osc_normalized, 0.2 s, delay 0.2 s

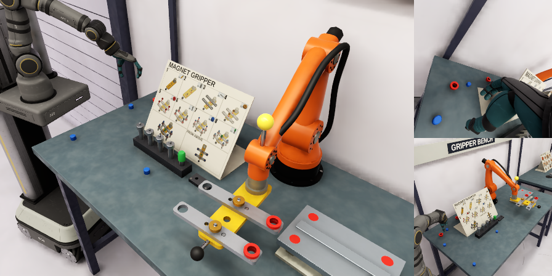R 451 169 176, -1 -1 -100, 86 51 -1, 54, tips 13 6 105, 18 73 105, 3 72 105. Base. Camera 1303 -804 782, -36 72 -60, 89 46 1

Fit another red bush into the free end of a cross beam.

[0.029, 0.125, -0.067, -0.004, -0.005, 0.021, -0.33, 0.000, 0.000, 0.000, 0.000, 0.000, 0.000, 0.000, 0.000, 0.000, 0.000, 0.000, 0.000]
